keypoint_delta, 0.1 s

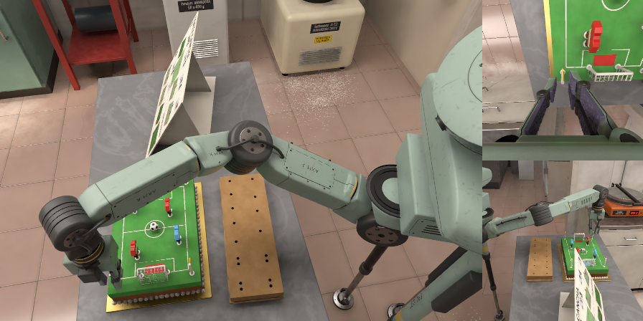R -287 787 294, 0 100 0, 99 0 11, 21. Base. Camera 907, 0 79 62, 100 0 0

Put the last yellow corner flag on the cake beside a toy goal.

R503457499471500497529500503 B500500500
